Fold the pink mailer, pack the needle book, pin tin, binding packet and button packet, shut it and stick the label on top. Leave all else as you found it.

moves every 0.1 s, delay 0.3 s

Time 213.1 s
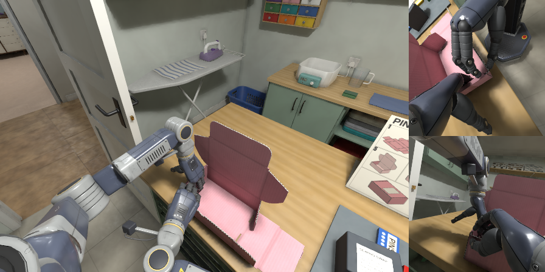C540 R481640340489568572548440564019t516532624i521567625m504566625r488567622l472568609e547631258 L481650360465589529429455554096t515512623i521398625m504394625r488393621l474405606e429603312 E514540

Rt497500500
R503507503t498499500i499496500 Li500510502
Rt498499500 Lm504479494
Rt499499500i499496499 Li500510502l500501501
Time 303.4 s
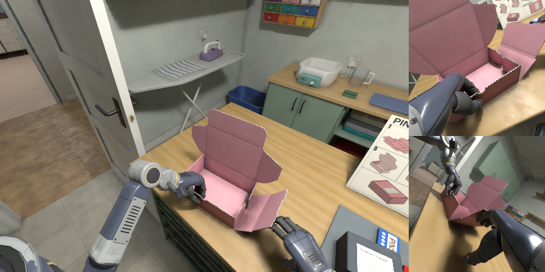C540 R551643304480583552470444577084t515497625i521596625m505596626r488597621l473594607e542627191 L497647339522596484432504427000t515458624i520446625m504447625r488448619l472450609e437635268 E514540

R490488513496493498500t500518500i500492500m500496499r500498500l500501500
R489489513495493498500t501521499i500489500m500494500
R488491514495493497500t501512498i500492499m500495499r500497500l499500500
R487492515495492497500t500485499i500507499m500502500
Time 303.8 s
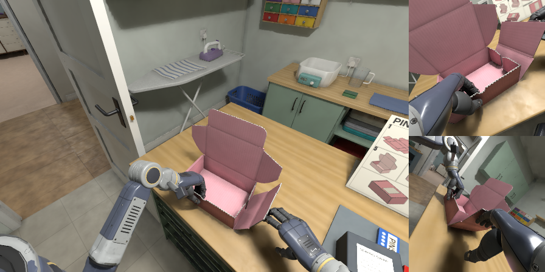C540 R548638309478586546463449577067t515509626i521590627m504592626r488595621l473593608e546632201 L497647339522596484432504427000t515458624i520446625m504447625r488448619l472450609e437635268 E514540

R487492515495492497500t499486499i500504499m500498500r500492500l500493502
R487494516495493497500t499483500i500508500m500504501r500498500l500499501
R487495516496492497500t499495499i500502499m500500501r500498500l500499501
R487497515496492497500t500497500i500503500m500501500l500499500
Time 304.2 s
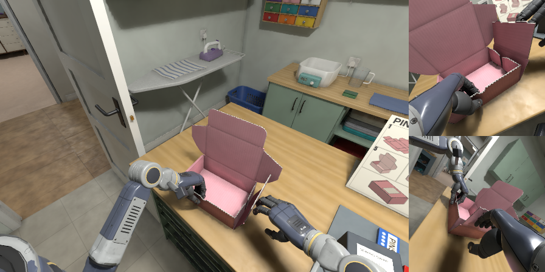C540 R542633316477591536450458576062t516510625i521586626m504589625r488591621l472592608e552637216 L497647339522596484432504427000t515458624i520446625m504447625r488448619l472450609e437635268 E514540

R487499515496492497500t500501500r500498500
R487501515496492497500t500506500i500499500m500498499
R487502516496492496500t500504500m500496500r500496500l500500499
R488505515497491496500t500505500i500501500m500498500
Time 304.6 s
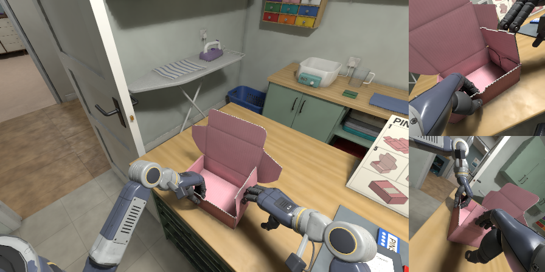C540 R537632321477593527441464572066t515505624i521584625m504589626r488589621l473588609e555638231 L497647339522596484432504427000t515458624i520446625m504447625r488448619l472450609e437635268 E514540

R490507513497491497500t500507500i500499500m500497500r500497500l499501499
R493506510497493498500t500501500i501504500l499503499
R496505506498495498500i501505500m500498500 Lt506472486m501507497r500502499
R498503503t500497500i501507500
